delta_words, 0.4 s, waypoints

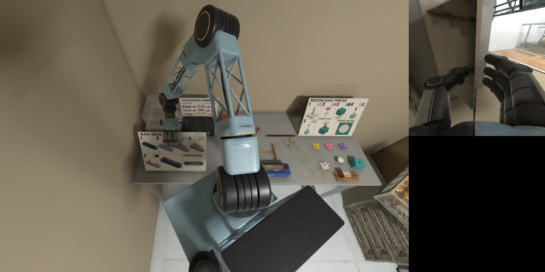R -198 893 524, 0 87 -50, -1 -50 -87, 29, tips 0 -27 176, 30 24 178, 0 25 178, -30 25 178. Base. Head -32 57. Camera 1096, 0 84 54, 100 0 0

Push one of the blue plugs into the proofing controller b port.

R right 0 close 14t500507500i500492500m500492500r500492500 B500500500
